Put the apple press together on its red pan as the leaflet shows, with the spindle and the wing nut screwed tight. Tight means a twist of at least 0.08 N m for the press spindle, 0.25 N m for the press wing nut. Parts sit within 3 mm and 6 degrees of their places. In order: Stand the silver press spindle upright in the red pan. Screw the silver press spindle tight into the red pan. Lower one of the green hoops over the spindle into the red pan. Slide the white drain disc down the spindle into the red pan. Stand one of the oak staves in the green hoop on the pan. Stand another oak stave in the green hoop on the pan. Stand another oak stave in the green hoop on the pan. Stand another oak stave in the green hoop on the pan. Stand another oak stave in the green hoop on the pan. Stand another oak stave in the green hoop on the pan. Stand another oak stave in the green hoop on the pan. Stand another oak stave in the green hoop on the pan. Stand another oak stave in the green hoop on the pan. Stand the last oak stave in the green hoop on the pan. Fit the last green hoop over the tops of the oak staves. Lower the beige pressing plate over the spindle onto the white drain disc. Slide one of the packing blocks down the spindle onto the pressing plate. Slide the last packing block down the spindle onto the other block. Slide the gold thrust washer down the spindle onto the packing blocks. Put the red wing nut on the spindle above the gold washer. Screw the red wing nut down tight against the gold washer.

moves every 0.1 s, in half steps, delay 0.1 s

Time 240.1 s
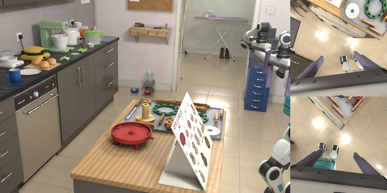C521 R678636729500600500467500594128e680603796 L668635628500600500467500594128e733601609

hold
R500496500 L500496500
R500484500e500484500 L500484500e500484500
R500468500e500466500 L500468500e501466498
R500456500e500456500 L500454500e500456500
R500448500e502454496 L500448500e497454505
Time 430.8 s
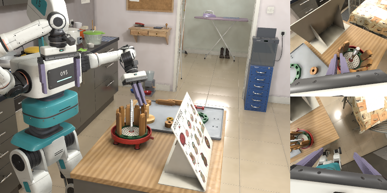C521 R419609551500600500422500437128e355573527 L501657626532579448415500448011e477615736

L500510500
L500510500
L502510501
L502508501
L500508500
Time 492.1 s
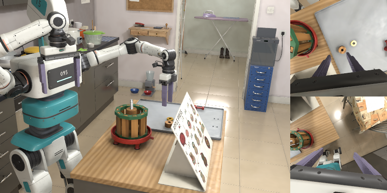C521 R419609551500600500422500437128e355573527 L535668656501600498546501589065e485599714

L517580511
L511554508501498498500
L505526503501498498500
hold
L500500500
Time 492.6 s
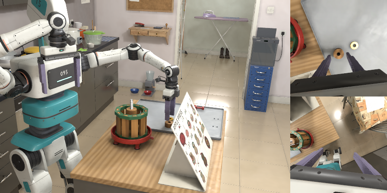C521 R419609551500600500422500437128e355573527 L539687659500600500543500590065e487606712

hold
hold
hold
L500512500
L500524500
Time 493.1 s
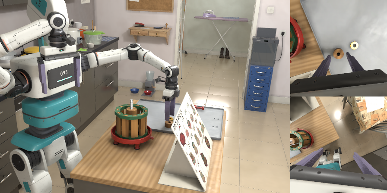C521 R419609551500600500422500437128e355573527 L538688659500600500543500590065e487607712

L500532500
L500534500
L500532500
L501526498500500500460
L500514500500500500460
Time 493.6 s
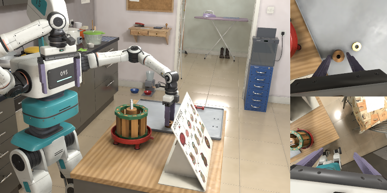C521 R419609551500600500422500437128e355573527 L539696659500600500543500590065e488610711

L500504500500500500460
hold
hold
L500500500500500500460
L500500500500500500490
L500500500500500500490
L500500500500500500490
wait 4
L500478500
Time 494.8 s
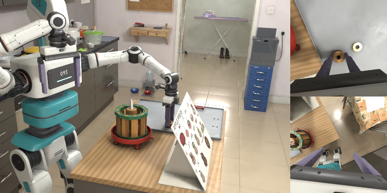C521 R419609551500600500422500437128e355573527 L539697659500600500543500590051e488610710

L498454499
L488428489500496500500
L471412478500490500500
L456404467500484500500e489452503
L442404460499482502500e488446498
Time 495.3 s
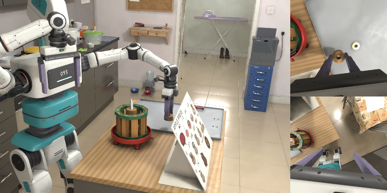C521 R419609551500600500422500437128e355573527 L536683656501600500540500592051e487604712

L437406453501480503500e490454490
L434408449501478503500e489454483
L433412448501478503500e489456478
L429414446500478500500e487454473
L425420441500476500500
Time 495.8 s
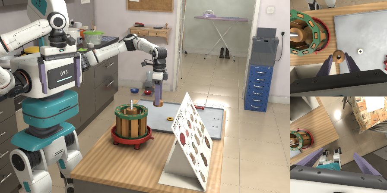C521 R419610551500600500422500437128e355573527 L519657643500600500521500598051e483591710

L422426438502474501500
L420434434501472503500
L416444432499472502500
L418460433499472502500
L426478440500474500500
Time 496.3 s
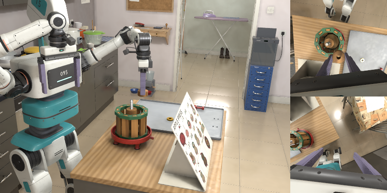C521 R419609551500600500422500437128e355573527 L495637624500600501494499600051e478577695

L451506460500482500500e489482469
L478526481e497496489
L495522497499498502500
L500508500
hold
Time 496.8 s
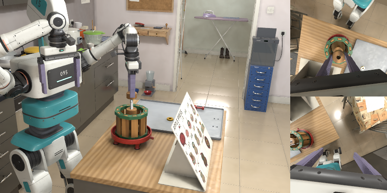C521 R419610551500600500422500437128e355573527 L486639617500600501483499599051e477575691

hold
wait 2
L500504500
L498508499
L498510499
L499510497
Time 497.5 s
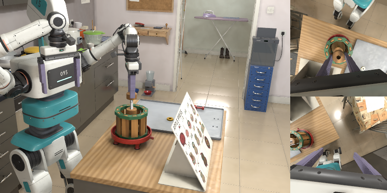C521 R419609551500600500422500437128e355573527 L486640617500600501483499599051e477576691

L501512498
L500512500
L500510500
L500510500
L500512500
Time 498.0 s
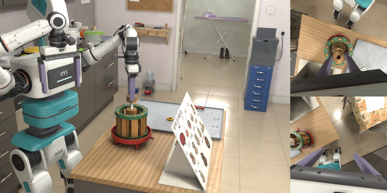C521 R419609551500600500422500437128e355573527 L486643616500600501483499599051e478577691

L500510500
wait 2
L500500500
hold
L500506500
L500520500
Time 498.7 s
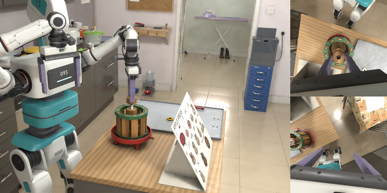C521 R419609551500600500422500437128e355573527 L486645616500600501483499599051e478577691

L500532500
L500532500
L500526500
L500520500
L500514500
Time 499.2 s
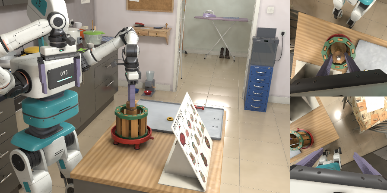C521 R419609551500600500422500437128e355573527 L486652616500600501483499599051e480580691

hold
hold
hold
L500500500500500500514
L500500500500500500509
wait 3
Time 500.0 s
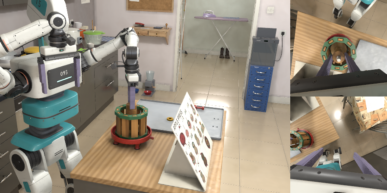C521 R419609551500600500422500437128e355573527 L486653616500600501483499599051e480581691

hold
L500490500
L500466500
L510446510
L531436535500498500500
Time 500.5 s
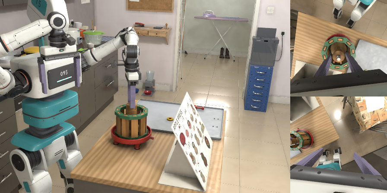C521 R419609551500600500422500437128e355573527 L486650617500600501483499599060e480579691

L554442561500494500500
L572458582500494500500
L581480591500494500494e498510567
L583498595500492500500
L583514595500492500500
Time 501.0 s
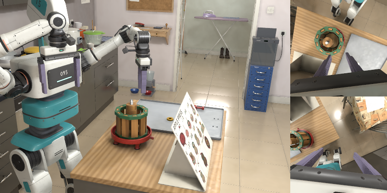C521 R419609551500600500422500437128e355573527 L501638634500600500479500598060e478579705

L582530592501492498504
L580548588503492499500
L574564583503494499500
L569576575501496498500e502538538
L561588569501494498500e502534530
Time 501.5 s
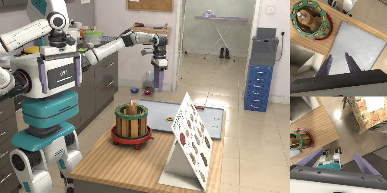C521 R419609551500600500422500437128e355573527 L522647658499600500472500596054e480589719

L554596561
L549604553501496498500
L544606549499496497500
L536602542498496499500
L529588534
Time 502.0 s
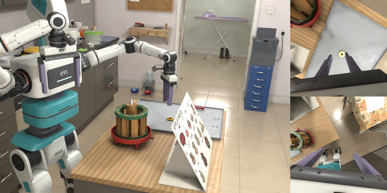C521 R419610551500600500422500437128e355573527 L538677676499600500468500595054e482603725

L520566522501498498500
L514540512
L506516506
hold
hold
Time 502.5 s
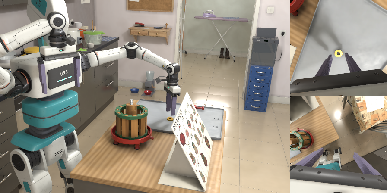C521 R419609551500600500422500437128e355573527 L542690680500600500467500594054e483607724

hold
hold
L499512497
L499526497
L500534500
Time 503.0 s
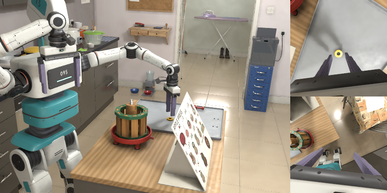C521 R419609551500600500422500437128e355573527 L541691680500600500467500594054e483607724

L500534500
L500530500
L500526500
L500516500
L500506500500500500460
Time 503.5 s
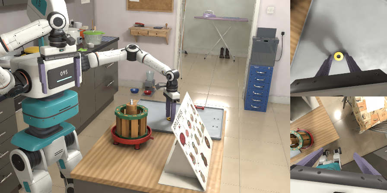C521 R419609551500600500422500437128e355573527 L542699680500600500467500594054e484610723

L500500500500500500460
L498498499500500500460
hold
L500500500
hold
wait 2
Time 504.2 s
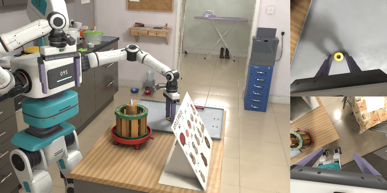C521 R419609551500600500422500437128e355573527 L541700680500600500467500594053e484610723

L500500500500500500460
L500500500498500499490
L500500500498500499490
L500500500500500500490
hold
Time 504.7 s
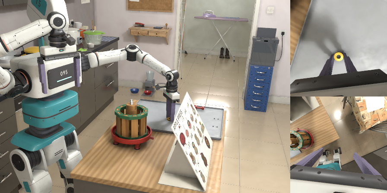C521 R419609551500600500422500437128e355573527 L541700680500600500467500594038e484610723

hold
hold
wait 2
L500478500
L498452499
L488428484500504500500
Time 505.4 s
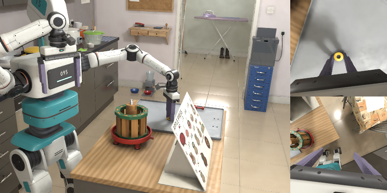C521 R419610551500600500422500437128e355573527 L541698680500600500467500594038e483610724

L474416468500510500500
L459410453500516500500
L447410442502522501500
L442412435501524503500
L439416431499524502500e498458478
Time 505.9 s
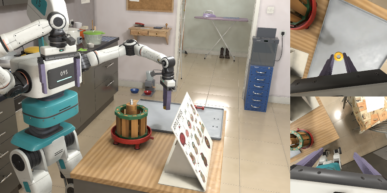C521 R419609551500600500422500437128e355573527 L533676671501600500478500597038e481602725

L436420429499524502500
L435422427500526500500
L433428426501526503500
L431432422501526503500
L428438418499528502500
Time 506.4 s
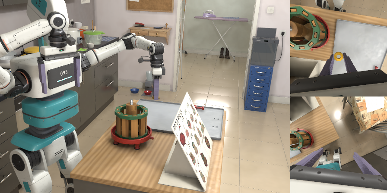C521 R419609551500600500422500437128e355573527 L516654651501600500501500600038e481591717

L426442417500530500500e494458444
L425450416500530500500e493458437
L422458413499530502500e493466433
L425474416499530502500e493476433
L433488426497526501500e492482439
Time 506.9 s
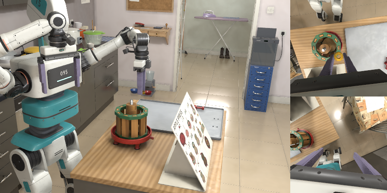C521 R419609551500600500422500437128e355573527 L496639628500600501529499596038e480581701

L458508452497516501500e498496461
L480524478499508502500
L495522493
hold
hold
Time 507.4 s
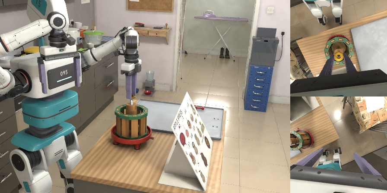C521 R419609551500600500422500437128e355573527 L486641617500600500542500591038e480580691

hold
hold
L502502501
L502506501
L501510503499500497500
L501510503
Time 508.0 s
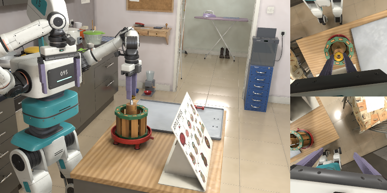C521 R419609551500600500422500437128e355573527 L486642616500600500542500591038e480580691

L502510501
L500512500
L500512500
L500510500
L500510500
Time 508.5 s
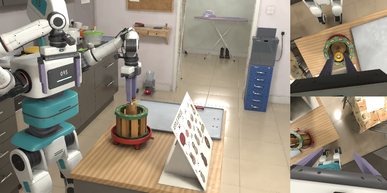C521 R419609551500600500422500437128e355573527 L486645617501600500542500591038e481581692

L500510500
L500510500
L500510500
L500510500
L500512500
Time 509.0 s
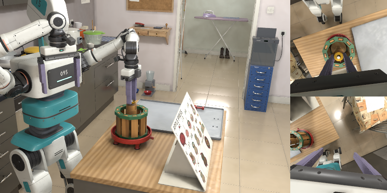C521 R419609551500600500422500437128e355573527 L486648617501600500542500591038e481582692

L500512500
L500510500
L500506500
hold
hold
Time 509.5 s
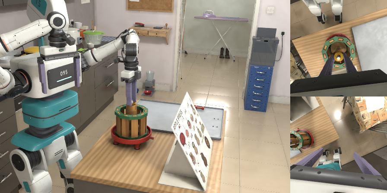C521 R419609551500600500422500437128e355573527 L486650617501600499542500591038e482583692

L500500500
hold
hold
hold
L500500500500500500514
L500500500500500500510
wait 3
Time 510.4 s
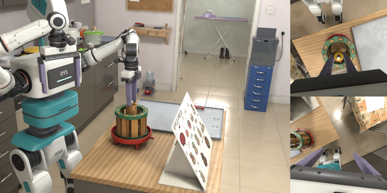C521 R419609551500600500422500437128e355573527 L486650617501600500542500591048e482583692

hold
L500494500
L500476500
L508460506
L530456529498500495500
L554464556498498492500
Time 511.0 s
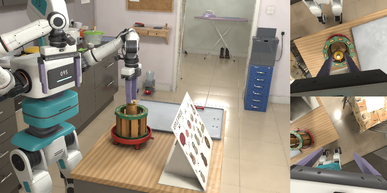C521 R419609551500600500422500437128e355573527 L487645617501600500542500591048e481581692

L574486578497496489500
L587508588496496486500
L590518591497496485500e494526588
L590520591495496484503e490528583
L588524590495496484500e487534579
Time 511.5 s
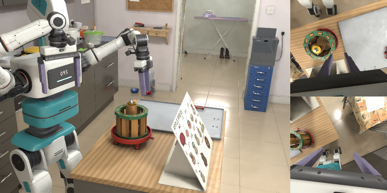C521 R419609551500600500422500437128e355573527 L507643638512599496539499592048e480585713

L588528590497496485500
L586532589496496486500
L587534588496496486495
L587536588497496485500
L585540587495496484500
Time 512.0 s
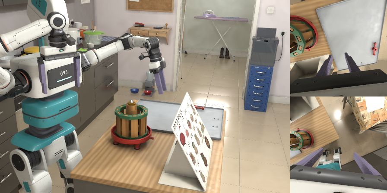C521 R419609551500600500422500437128e355573527 L533651665527596492535498594051e475599735

L583542586494496486505e478536545
L583544586494496486500e481532535
L582546585494496486500e481530531
L582550585494496486500
L583550583495496484500
